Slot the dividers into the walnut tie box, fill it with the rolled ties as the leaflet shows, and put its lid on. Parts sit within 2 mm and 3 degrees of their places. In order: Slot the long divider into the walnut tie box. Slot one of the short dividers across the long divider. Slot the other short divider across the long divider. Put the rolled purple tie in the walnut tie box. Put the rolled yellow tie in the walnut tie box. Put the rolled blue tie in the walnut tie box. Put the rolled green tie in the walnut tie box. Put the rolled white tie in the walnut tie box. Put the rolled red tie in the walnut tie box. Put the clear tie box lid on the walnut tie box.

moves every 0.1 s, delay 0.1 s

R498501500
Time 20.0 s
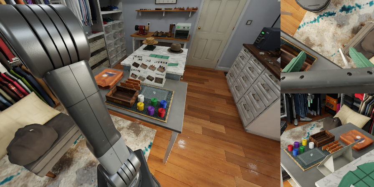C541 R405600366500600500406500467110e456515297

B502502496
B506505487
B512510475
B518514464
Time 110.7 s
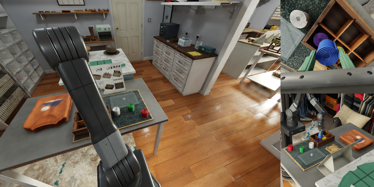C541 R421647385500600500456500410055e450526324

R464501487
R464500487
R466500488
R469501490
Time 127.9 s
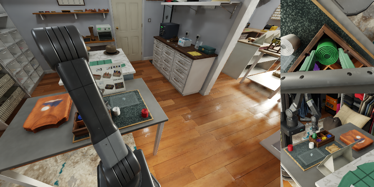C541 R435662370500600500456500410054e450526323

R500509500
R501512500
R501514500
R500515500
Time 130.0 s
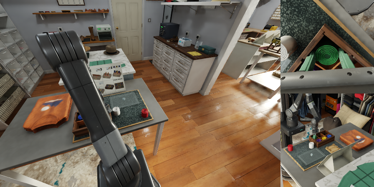C541 R434669370500600500456500410054e446530328

R501504500500500500514
R501505499500500500506
hold
hold
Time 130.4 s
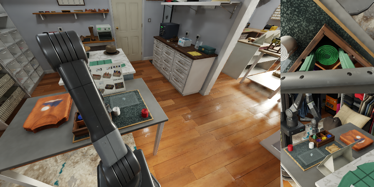C541 R435669370500600500456500410054e446530328

hold
hold
hold
hold
R500502500
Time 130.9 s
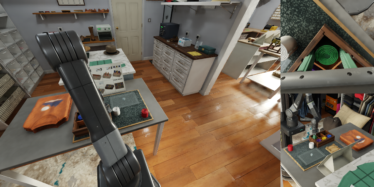C541 R434669370500600500456500410060e446529328

R500499500
R501494500
R501488500
R501481500
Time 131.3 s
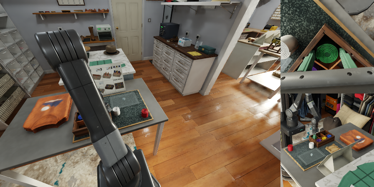C541 R435666370500600500456500410060e447529327

R501476501
R505475505
R509478512500500500508
R514487520
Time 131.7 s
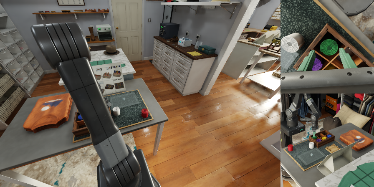C540 R436655372500600500456500410060e453524321

R518499525499500500512
R518504526
R518505526
R518505525
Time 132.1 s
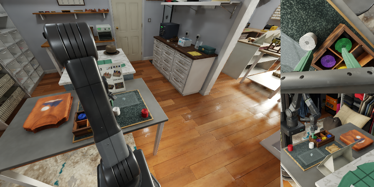C541 R442652381500600499456499410072e457524324

R518505525
R517510522
R514512519
R508517510
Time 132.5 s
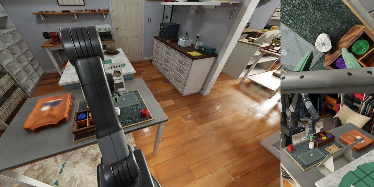C541 R450654393500600499456499410072e460527332

R503514504
R501511500
R500507499
hold
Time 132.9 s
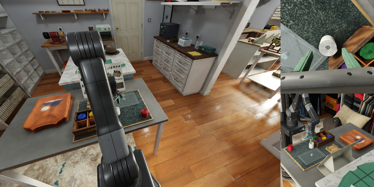C541 R452660396500600499456499410072e459531337

R500501499
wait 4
R500499499
R500497499
hold
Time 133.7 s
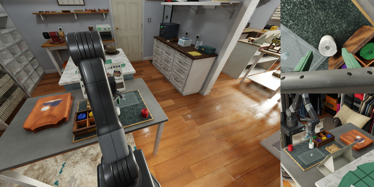C541 R452660396500600499456499410072e459531338

hold
hold
R500504499
R501508499
R501513498
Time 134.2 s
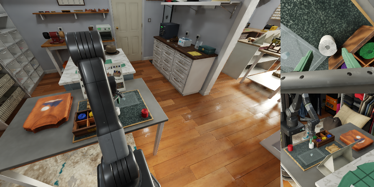C541 R452660396500600499456499410072e459531338

R500517498501500500500
R500518498
R500517498
R500513499
